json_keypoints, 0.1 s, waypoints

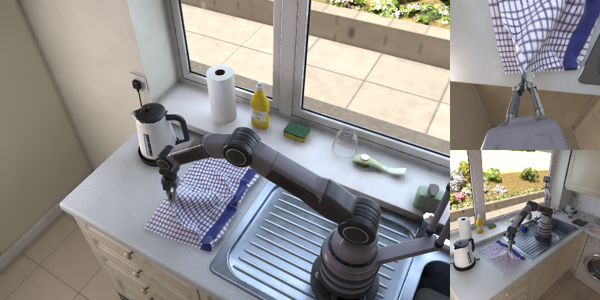R 358 475 154, 5 10 -99, -47 -88 -11, 3. Camera -561 414 1272, 69 -10 -71, -22 -97 -7
{"arm": {"points": [351.4, 463.0, 273.1, 363.1, 484.9, 155.1, 352.4, 464.8, 152.5]}}

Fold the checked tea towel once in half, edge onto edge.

{"arm": {"points": [350.7, 493.2, 230.4, 366.5, 519.6, 113.7, 352.9, 499.0, 109.9]}}
